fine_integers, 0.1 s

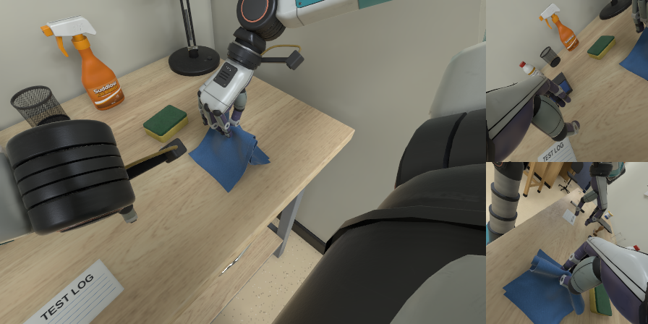R 382 -310 85, 0 0 -100, 4 100 0, 0, tips 14 37 123, 22 49 119, 3 49 124, -13 47 120, -28 68 108. L 372 -69 101, 0 0 -100, -100 3 0, 40, tips 15 -20 122, 21 -75 123, 4 -75 123, -13 -76 120, -28 -78 107. Camera 92 -55 457, 44 -45 -78, -72 -69 0
38210,-30968,8466,-670,-31408,-52,0,1364,3736,12265,2184,4936,11944,307,4934,12404,-1251,4749,11961,-2783,6788,10774,37242,-6873,10096,21844,-22531,18,4028,1529,-1989,12246,2077,-7532,12339,353,-7503,12306,-1285,-7596,11962,-2781,-7751,10725

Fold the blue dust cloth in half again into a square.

38239,-31410,9318,-668,-31409,-52,0,1624,5003,11798,2085,4390,11730,410,4356,12091,-1252,4746,11961,-2774,6756,10773,37214,-6892,10112,21841,-22532,18,4030,1539,-1923,12259,2073,-7538,12338,355,-7522,12310,-1282,-7602,11959,-2783,-7771,10742
